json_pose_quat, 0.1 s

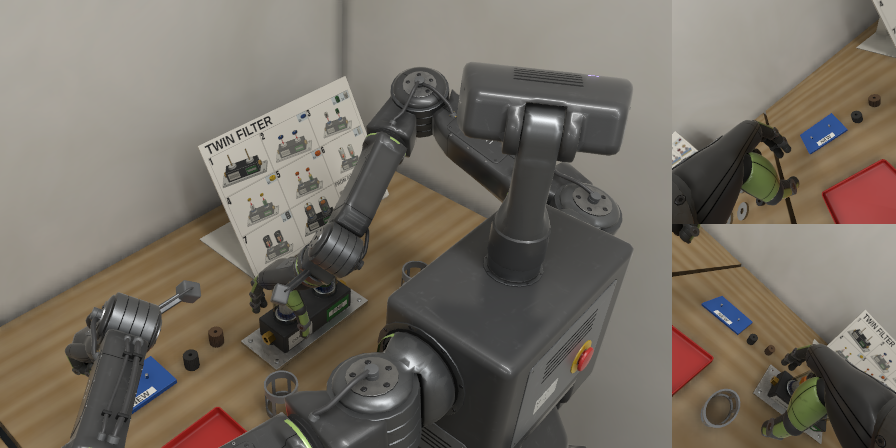R 391 43 979, 0 0 -100, 100 8 0, 85, tips 15 -3 124, 24 97 126, 6 97 125, -10 40 66, -21 39 60. L 443 317 1023, 0 0 -100, -100 1 0, 35, tips 15 -22 124, 24 -72 125, 7 -72 126, -10 -40 66, -21 -39 60. Base. Camera -261 610 1862, 53 -57 -62, -73 -69 1
{"right": {"position": [0.391, 0.043, 0.979], "rotation": [0.001, 0.680, 0.733, -0.001], "gripper": 0.085, "thumb": [0.015, -0.003, 0.124], "index": [0.024, 0.097, 0.126], "middle": [0.006, 0.097, 0.125], "ring": [-0.010, 0.040, 0.066], "little": [-0.021, 0.039, 0.060]}, "left": {"position": [0.443, 0.317, 1.023], "rotation": [0.002, -0.704, 0.710, 0.000], "gripper": 0.035, "thumb": [0.015, -0.022, 0.124], "index": [0.024, -0.072, 0.125], "middle": [0.007, -0.072, 0.126], "ring": [-0.010, -0.040, 0.066], "little": [-0.021, -0.039, 0.060]}, "base": [0.000, 0.000, 0.000]}

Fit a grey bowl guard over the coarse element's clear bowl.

{"right": {"position": [0.372, 0.063, 0.954], "rotation": [0.001, 0.617, 0.787, 0.003], "gripper": 0.084, "index": [0.023, 0.096, 0.126], "middle": [0.006, 0.096, 0.125]}, "left": {"position": [0.443, 0.316, 1.023], "gripper": 0.036, "thumb": [0.015, -0.021, 0.124], "little": [-0.021, -0.039, 0.059]}}
